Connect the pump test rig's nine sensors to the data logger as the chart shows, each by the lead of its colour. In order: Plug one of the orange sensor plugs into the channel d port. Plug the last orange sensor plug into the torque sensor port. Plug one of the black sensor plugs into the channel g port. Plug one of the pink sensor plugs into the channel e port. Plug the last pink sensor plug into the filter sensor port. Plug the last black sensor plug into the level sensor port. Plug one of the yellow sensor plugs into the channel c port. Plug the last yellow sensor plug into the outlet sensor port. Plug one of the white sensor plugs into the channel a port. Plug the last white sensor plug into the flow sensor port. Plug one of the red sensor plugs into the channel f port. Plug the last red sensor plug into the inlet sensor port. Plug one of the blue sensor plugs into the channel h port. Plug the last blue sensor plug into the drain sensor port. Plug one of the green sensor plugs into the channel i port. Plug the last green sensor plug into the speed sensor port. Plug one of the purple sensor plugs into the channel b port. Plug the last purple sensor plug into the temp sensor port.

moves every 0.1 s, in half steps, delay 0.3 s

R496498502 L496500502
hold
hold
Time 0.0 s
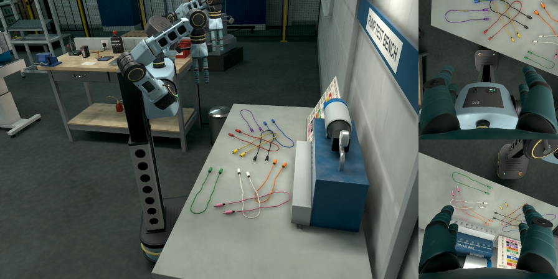C530 R484607568500600500491500600112t519434631i519566631m481566631r481434631e419590555 L502601657500600500509500400112t519566631i519434631m481434631r481566631e452577706

hold
hold
L498498503
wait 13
R498494503 L496494502
R498482503e500484500 L496482502e500484500
R498464503e500466500 L496466502e500466500
R496446502e500450500 L496448502e501452498
R496436502e503442502 L496436502e503448495
R496434502e503442502 L496434502e504448493
R499440502e502444501 L498440503e502446497
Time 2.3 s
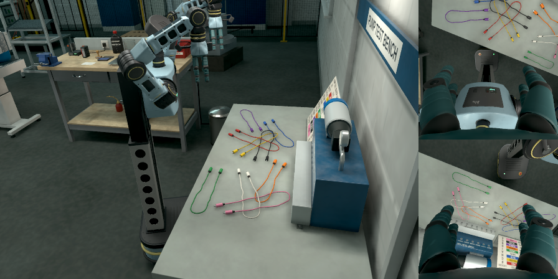C530 R484604568500600500491500600112t519434631i519566631m481566631r481434631e419586555 L502597657500600500509500400112t519566631i519434631m481434631r481566631e452573705

R499442502e500444500 L499444502e501446498
R499444502e500444500 L499444502e501444498
R496444502e498444499 L496444502e500444500
R496452502e498448496 L496452502e498442503
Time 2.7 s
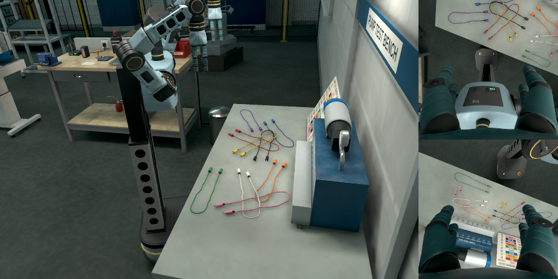C530 R484594568500600500491500600112t519434631i519566631m481566631r481434631e419576555 L502587657500600500509500400112t519566631i519434631m481434631r481566631e452564705

R496466502e497460493 L496466502e496450507
hold
hold
hold
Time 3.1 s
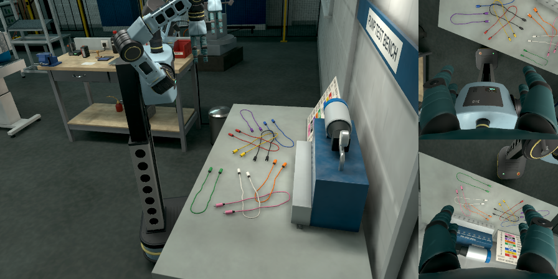C530 R484585568500600500491500600112t519434631i519566631m481566631r481434631e419567555 L502579657500600500509500400112t519566631i519434631m481434631r481566631e452554705

hold
R497500505t500512500i500488500m500488500r500512500 L497502505t500488500i500512500m500512500r500488500
R496502507e502506492 L496504507
R496504507t500511500i500489500m500489500r500511500 L496504507t500489500i500511500m500511500r500489500e504502509
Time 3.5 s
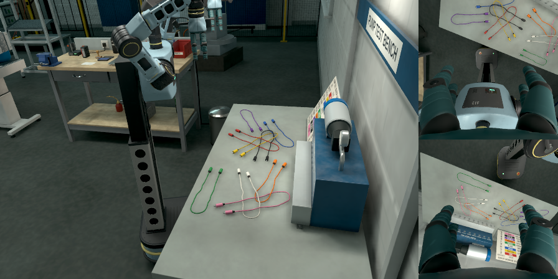C530 R484584568500600500491500600112t519434631i519566631m481566631r481434631e419566555 L502577657500600500509500400112t519566631i519434631m481434631r481566631e452553706

R497502505t500510499i500490499m500490499r500510499 L497502505t500489499i500510499m500510499r500490499
Rt500511498i500490499m500490499r500510499 Lt500489498i500511500m500511500r500489500
Rt500511494i500489496m500489496r500511496 Lt500489494i500511496m500511496r500489496
Rt500514486i500488489m500488489r500512489 Lt500485485i500512489m500512489r500488489
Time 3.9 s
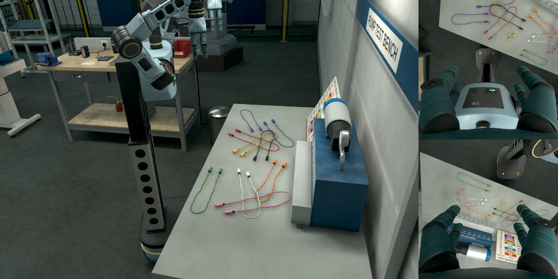C530 R484585568500600500491500600091t519447631i519554632m481554632r481446632e419567554 L502578657500600500509500400092t519554631i519446631m481446631r481554631e452553707

Rt500516483i500483482m500483482r500517482 Lt500484483i500515484m500515484r500485484
Rt500513486i500485484m500485484r500515484 Lt500487486i500515484m500515484r500485484
Rt500509490i500489487m500489487r500511487 Lt500491490i500512487m500512487r500488487
R494496506t500507495i500491492m500491492r500509492 L494498506t500493495i500509491m500509491r500491491
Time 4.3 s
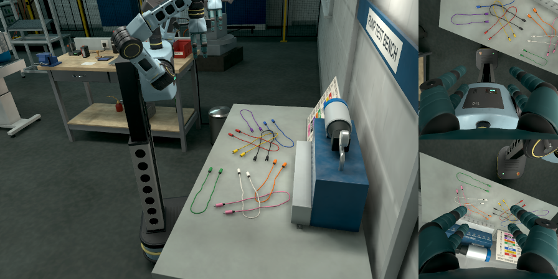C530 R484585568500600500491500600061t519463622i519540626m481540626r481460626e419567554 L502578657500600500509500400061t519536622i519460626m481460626r481541626e452553707

Rt500502499i500495498m500495498r500505498 Lt500498498i500507495m500507495r500493495
Rt500500499i500500499m500500499r500500499 Lt500498500i500502498m500502498r500498498
R495498504t500503498i500497498m500497498r500503498 Lt500499500
Rt500510494i500488493m500488493r500512493 Li500501500m500501500r500499500
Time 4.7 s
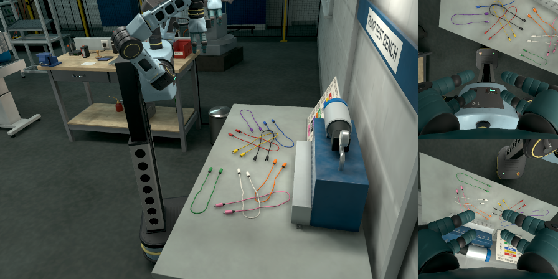C530 R484585568500600500491500600034t519476610i519526611m481526611r481474611e419567554 L502578657500600500509500400033t519524609i519474611m481474611r481526611e452553707

Rt500502500i500498499m500498499r500502499
hold
Rt500496502 L496500502
L497504498496500500500
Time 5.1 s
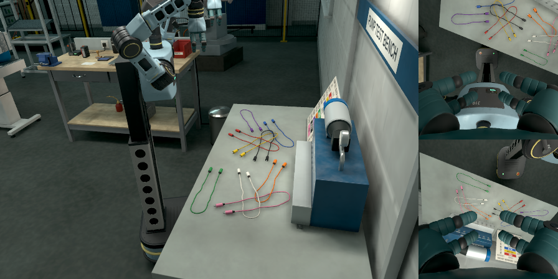C530 R484584569500600500491500600022t519481607i519519607m481519607r481481607e419567554 L502578658500600500509500400031t519523609i519476610m481476610r481524610e452553707

L499510486488502504500
L504522470477502507500
L508532449462502512500
L509538431449500518500
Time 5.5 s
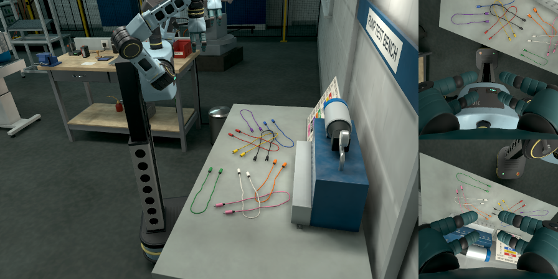C530 R484584568500600500491500600029t519478609i519522609m481522609r481478609e419567554 L502578657500600499509499400029t519523609i519477610m481477610r481523610e452553708

L507536411433498525500
L504530397421490534500
L500514388410482541500
L504494388403468553500
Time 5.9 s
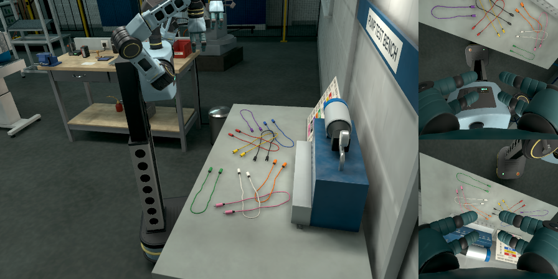C530 R484584568500600500491500600029t519478609i519522609m481522609r481478609e419567554 L503584648492597479509479403029t519523609i519477610m481477610r481523610e458555712

L513470396398456565500
L534452416399442579500
L560444443402428593500
L592452476410416607500
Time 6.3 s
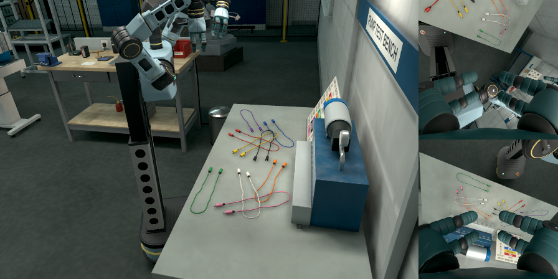C530 R484584569500600500491500600029t519478609i519522609m481522609r481478609e419567554 L504585628477572434528440425029t519523609i519477610m481477610r481523610e468562722

L620478514422408619500
L640520551437402628500
L643574581455402636500
L625634606470404643500
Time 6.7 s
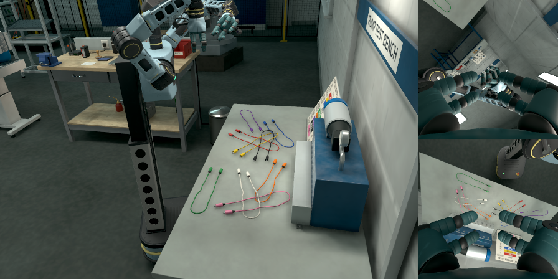C530 R484584568500600500491500600029t519478609i519522609m481522609r481478609e419567554 L515576617488516402580443481029t519523609i519477610m481477610r481523610e477575735

L591688620488408644500e509624582
L546730633505414643500e495620579
L501756643524424636500e482608569
L459770650542434624500e474600563
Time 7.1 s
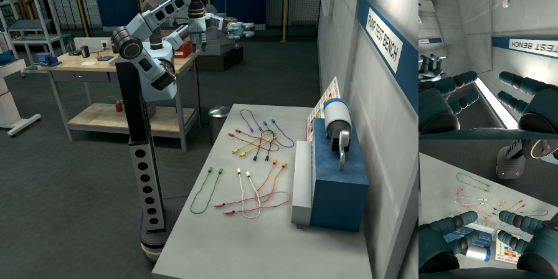C530 R484584569500600500491500600029t519478609i519522609m481522609r481478609e419567554 L536584627533497406594505533029t519523609i519477610m481477610r481523610e481588747

L426766658558444609500e470586550
L400750662571456596500e469572544
L382720662574468586500e467562536
L370682655573480577500e468552530
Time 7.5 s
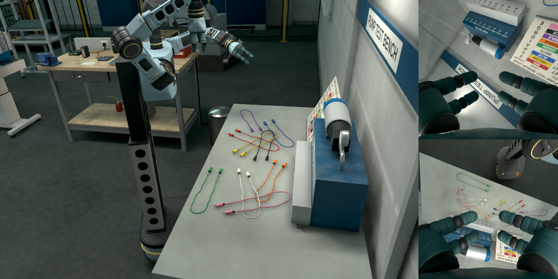C530 R484584569500600500491500600029t519478609i519522609m481522609r481478609e419567554 L540630653558547433536559572029t519523609i519477610m481477610r481523610e477611761

L366642641567488571500e471544525
L371606625561494562500e475540518
L385576606551498554500e480530514
L406552583541500544500e486524508
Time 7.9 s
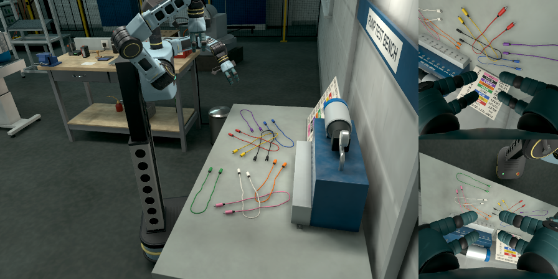C530 R484584569500600500491500600029t519478609i519522609m481522609r481478609e419567554 L521666680534588468497535594029t519523609i519477610m481477610r481523610e471621768

L429534560530502532500e491516504
L456518539520502521500
L476508521
hold
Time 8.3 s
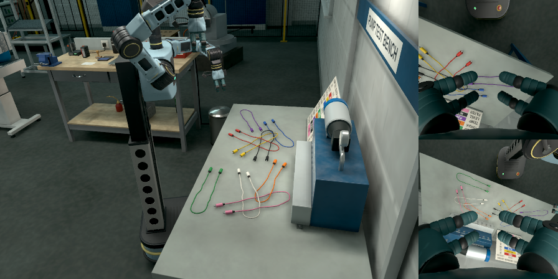C530 R484584569500600500491500600029t519478609i519522609m481522609r481478609e419567554 L502679697507600493490507599029t519523609i519477610m481477610r481523610e467625770

hold
hold
hold
hold
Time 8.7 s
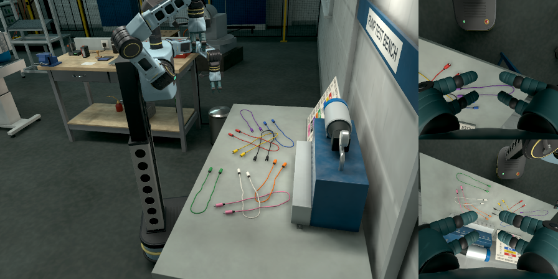C530 R484584569500600500491500600029t519478609i519522609m481522609r481478609e419567554 L498680700500600499490501600029t519523609i519477610m481477610r481523610e467626770

hold
L500500500
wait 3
L497500501
R497502501501498498500
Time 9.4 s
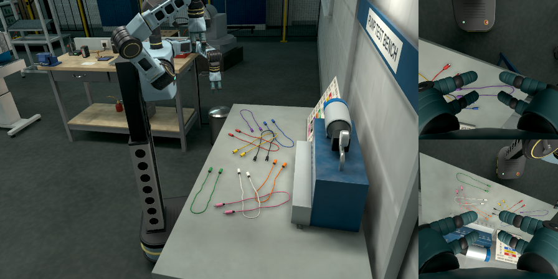C530 R484584569500600500491500600029t519478609i519522609m481522609r481478609e419567554 L498680700500600500490500600029t519523609i519477610m481477610r481523610e467626770

R500508507507492500500e499504497
R505522515519482500500e501508491
R511538528533468499500e500516484
R518554544551454496500e502526473
R523564563569442490500e504536463
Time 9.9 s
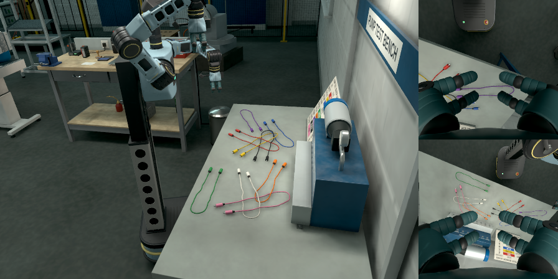C530 R484586570500600504487496599029t519478609i519522609m481522609r481478609e419568553 L498680700500600500490500600029t519523609i519477610m481477610r481523610e467626770

R528566585589436484500e509546454
R538558604610438473500e514558445
R555542615628452462500e523572439
R579522613640478458500e532586435
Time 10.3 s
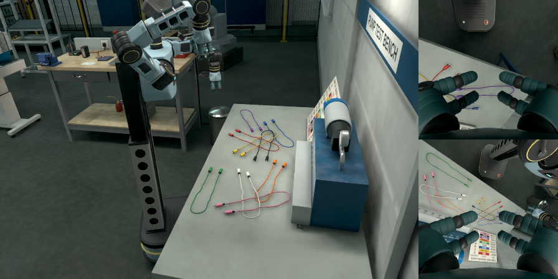C530 R488595580497593537459465584029t519477609i519523609m481523609r481477609e419573548 L498680700500600500490500600029t519523609i519477610m481477610r481523610e467626770

R609510598644510463500e544598435
R637514578640542477500e558608439
R663544556628568500500
R682604535604588537500e575618456
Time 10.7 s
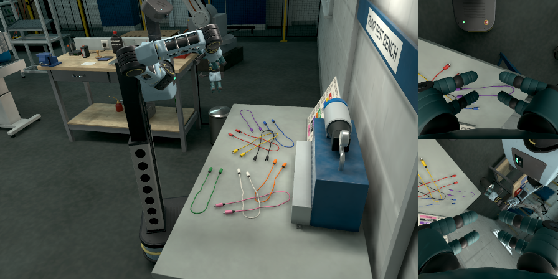C530 R499600599498544590435431532029t519477609i519523609m481523609r481477609e425585538 L498680700500600500490500600029t519523609i519477610m481477610r481523610e467626770

R688690517572596583500e581618470
R671776514541592622500e590616482
R628828528508578633500e594608498
R570822554469558610500e597596509
